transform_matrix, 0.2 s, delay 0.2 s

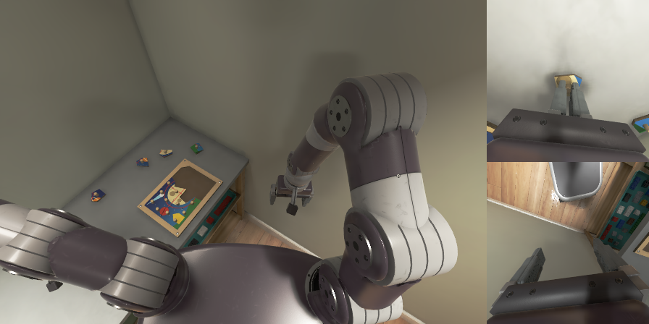R 327 -123 923, 0 0 -100, 0 100 0, 94. L 129 538 786, 0 0 -100, -6 100 0, 12. Base. Camera 12 7 1602, 56 3 -83, 6 -100 0
right matrix: -1.000 0.000 -0.002 0.327 0.000 1.000 -0.001 -0.123 0.002 -0.001 -1.000 0.923; gripper: 0.094
left matrix: -0.998 -0.058 0.001 0.129 -0.058 0.998 0.000 0.538 -0.001 0.000 -1.000 0.786; gripper: 0.012
base: 0.000 0.000 0.000

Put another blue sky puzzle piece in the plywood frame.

right matrix: -1.000 0.000 -0.001 0.327 0.000 1.000 0.000 -0.123 0.001 0.000 -1.000 0.923
left matrix: -0.998 -0.058 0.002 0.130 -0.058 0.998 0.001 0.538 -0.002 0.001 -1.000 0.789; gripper: 0.000
